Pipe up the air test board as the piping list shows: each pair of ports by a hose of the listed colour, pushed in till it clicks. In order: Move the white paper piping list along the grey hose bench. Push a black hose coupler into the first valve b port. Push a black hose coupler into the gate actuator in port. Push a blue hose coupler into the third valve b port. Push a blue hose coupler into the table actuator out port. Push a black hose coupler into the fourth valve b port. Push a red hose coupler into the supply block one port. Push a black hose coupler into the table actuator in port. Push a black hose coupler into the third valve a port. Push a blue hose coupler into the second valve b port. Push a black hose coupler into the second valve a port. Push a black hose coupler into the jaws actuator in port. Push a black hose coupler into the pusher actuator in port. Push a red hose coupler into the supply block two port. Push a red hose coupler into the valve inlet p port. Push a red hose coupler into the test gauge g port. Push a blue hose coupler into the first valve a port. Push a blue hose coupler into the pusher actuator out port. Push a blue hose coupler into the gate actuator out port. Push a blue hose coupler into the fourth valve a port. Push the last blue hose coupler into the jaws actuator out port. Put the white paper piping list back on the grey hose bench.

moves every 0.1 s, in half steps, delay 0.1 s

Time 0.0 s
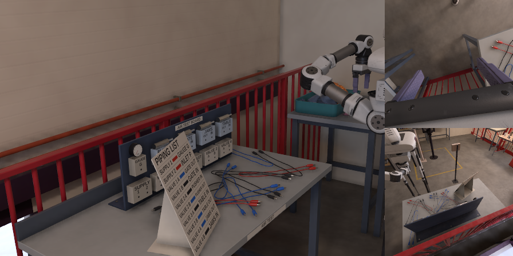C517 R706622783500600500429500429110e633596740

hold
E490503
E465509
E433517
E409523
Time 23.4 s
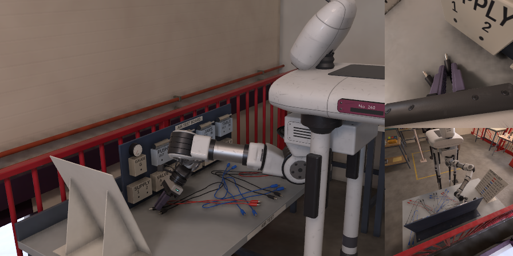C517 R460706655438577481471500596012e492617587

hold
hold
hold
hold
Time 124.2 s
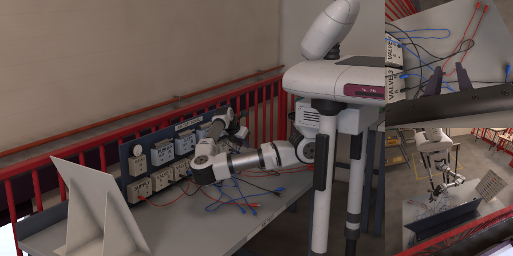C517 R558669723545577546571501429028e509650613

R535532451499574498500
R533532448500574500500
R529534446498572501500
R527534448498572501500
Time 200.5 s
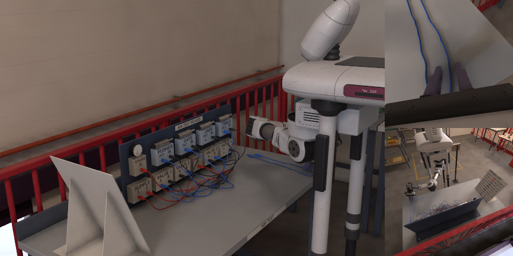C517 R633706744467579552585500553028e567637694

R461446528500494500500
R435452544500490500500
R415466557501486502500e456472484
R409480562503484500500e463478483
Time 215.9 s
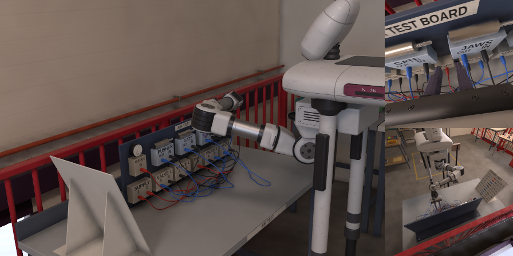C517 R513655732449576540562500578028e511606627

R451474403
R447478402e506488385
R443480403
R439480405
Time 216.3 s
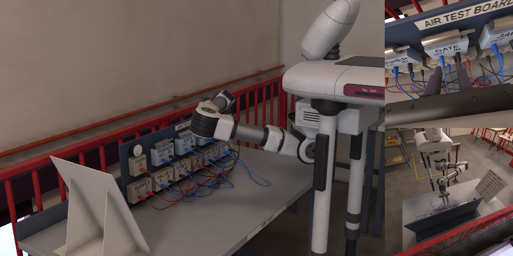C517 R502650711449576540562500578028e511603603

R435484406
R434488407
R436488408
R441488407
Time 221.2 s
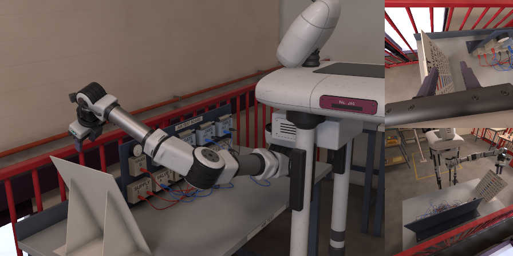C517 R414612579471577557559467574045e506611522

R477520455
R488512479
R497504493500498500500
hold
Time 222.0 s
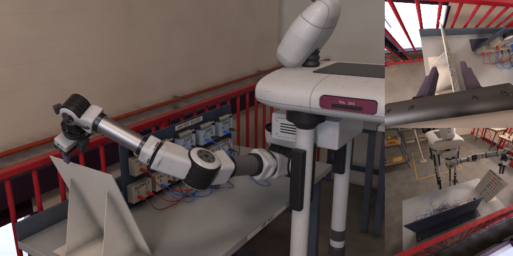C517 R409617569474576559558464573045e505613524

R513552516
R512542511
R506528508500500500460
R503516503500500500460
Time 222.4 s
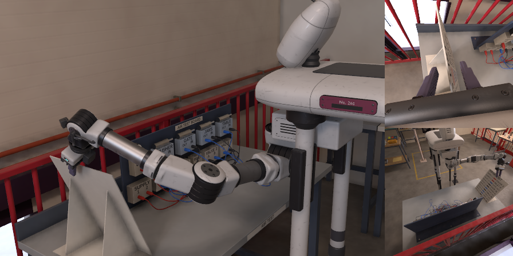C517 R411628571473576559557464574045e508621519

R501504502500502500460
R500500500
R500500500500500500500
R500500500500500500470
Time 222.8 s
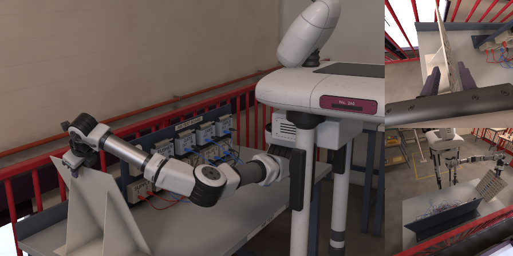C517 R412630572473576559558464573030e508622518

hold
hold
hold
hold
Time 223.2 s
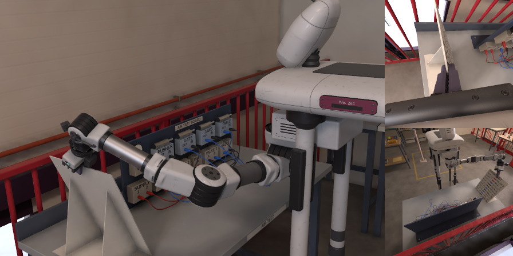C517 R412630572474576559557463573003e508622518

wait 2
R505486503
R512470508
R527454514500508500500
R545448521502518499500
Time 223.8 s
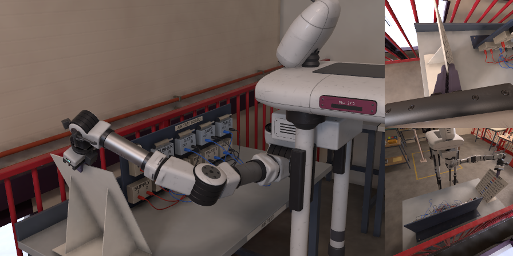C517 R413627573473577559558464573003e508621518

R562450530500528500500
R578454537501536502500
R588462542503540500500
R593470543502544499500
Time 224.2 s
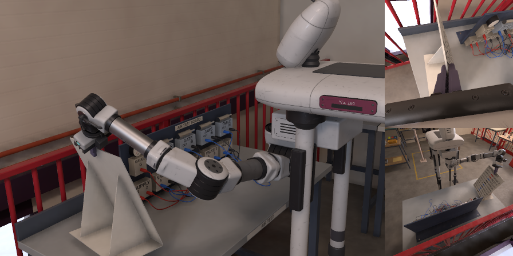C517 R426617579485577562571464561003e509617518

R594480540502546499500
R593488536502548499500
R593494533500548500500e505504496
R593498536500546500500e509490492
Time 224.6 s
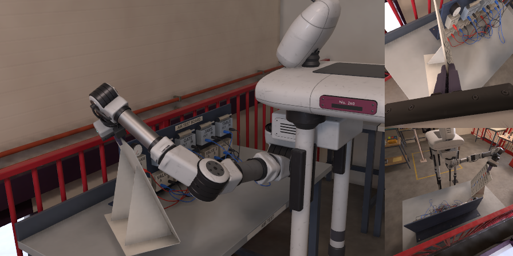C517 R446612588507577564587464533003e509618517

R594504540502546499500e511482491
R592510544502546499500e503490497
R586520549500546500500e490504510
R575530555499544498500
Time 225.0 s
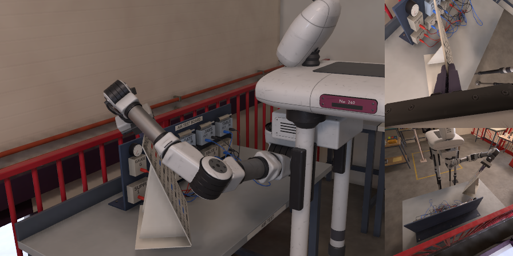C517 R466613596528576558593464502003e511616516

R558542556500538497500
R542550549502530499500
R524550537500522500500
R513546526499514498500
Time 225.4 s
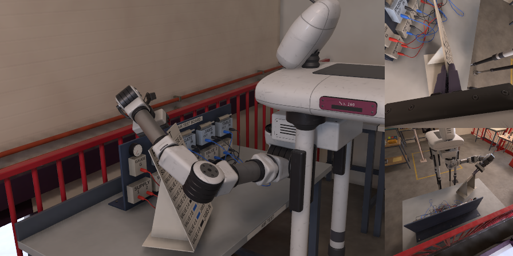C517 R479622608544576548590464475003e506621521

R507536515
R502524506
R501510502
R501506502500500500540
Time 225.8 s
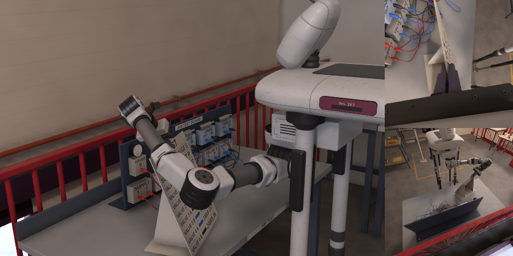C517 R481630612547576545588463470003e504626522

R498504501501500502540
R500504500501500502540
R501504502500500500540
R501504502500500500540
R500502500501500502531
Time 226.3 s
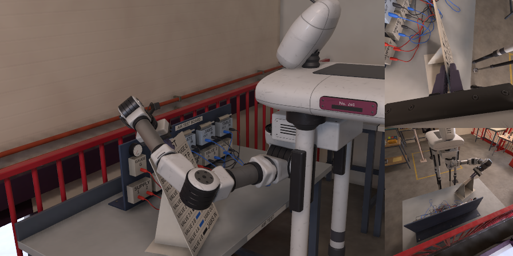C517 R481630612547576544588463470014e504626523

hold
hold
hold
hold
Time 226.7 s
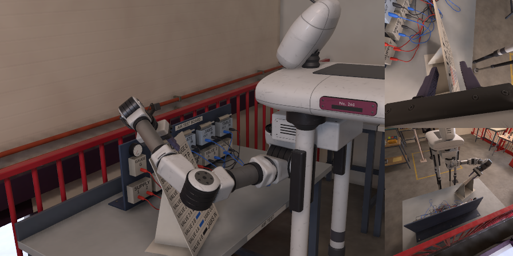C517 R481631612547576545588464470045e504627522

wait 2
R493478503
R483454508e491458515
R478436510e495428517
R476428509e496424521
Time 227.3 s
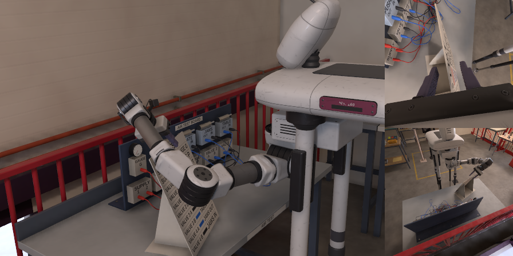C517 R479626613547576545588464470045e503622524

R481428508
R487438506
R493464503
hold
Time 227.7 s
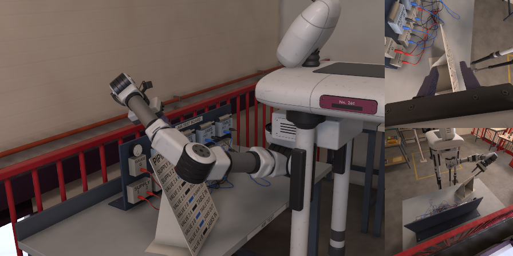C517 R475611614547576545588464470045e501609529

hold
hold
hold
hold
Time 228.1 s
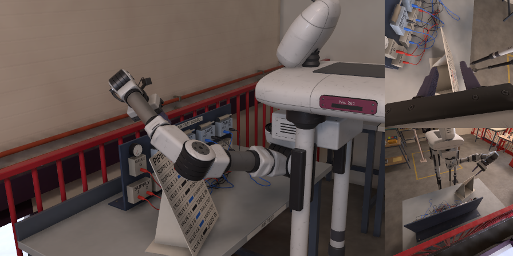C517 R475609614547576545588464470045e501609530

hold
hold
hold
hold
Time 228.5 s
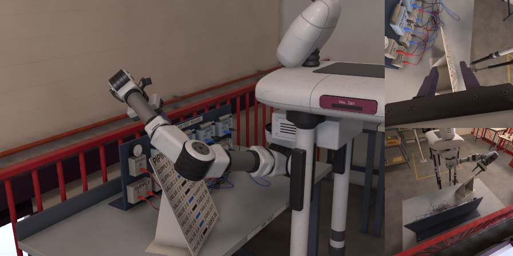C517 R475609614547576545588464470045e501609530

done
